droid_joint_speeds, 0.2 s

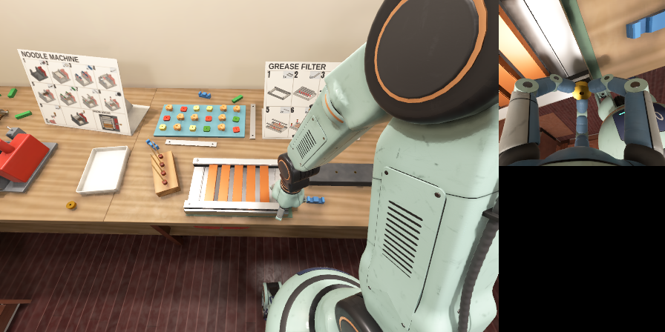R joints -18 23 140 -5 14 167, 296 97 44, -1 0 -100, -81 -58 1, 21, tips 0 -19 131, 16 9 132, -15 9 131. Torso joints 321. Base. Head 0 57. Camera 37 210 696, 54 0 -84, 0 -100 0

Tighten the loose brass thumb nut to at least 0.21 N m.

[-0.02, -0.01, 0.03, -0.08, -0.05, -0.14, 0.95, 0.000, -0.034, 0.024, 0.054, 0.040, 0.042, -0.048, 0.038, 0.040, 0.000, 0.000, 0.000, 0.00, 0.00, 0.00]
